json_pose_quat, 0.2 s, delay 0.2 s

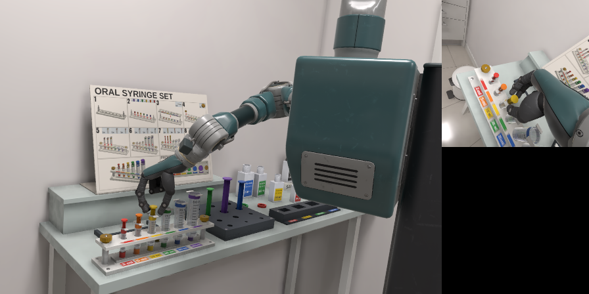R 468 -15 121, 1 7 -100, 95 31 3, 20, tips 15 29 124, 23 64 125, 6 65 125, -10 41 59, -22 40 53. Base. Camera -87 645 411, 50 -85 -15, -85 -52 10
{"arm": {"position": [0.468, -0.015, 0.121], "rotation": [0.015, -0.586, -0.809, -0.030], "gripper": 0.020, "thumb": [0.015, 0.029, 0.124], "index": [0.023, 0.064, 0.125], "middle": [0.006, 0.065, 0.125], "ring": [-0.010, 0.041, 0.059], "little": [-0.022, 0.040, 0.053]}, "base": [0.000, 0.000, 0.000]}

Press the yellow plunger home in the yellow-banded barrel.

{"arm": {"position": [0.469, -0.015, 0.132], "gripper": 0.022, "thumb": [0.015, 0.028, 0.124], "index": [0.023, 0.066, 0.125], "middle": [0.006, 0.066, 0.125], "ring": [-0.010, 0.041, 0.064], "little": [-0.021, 0.039, 0.058]}}
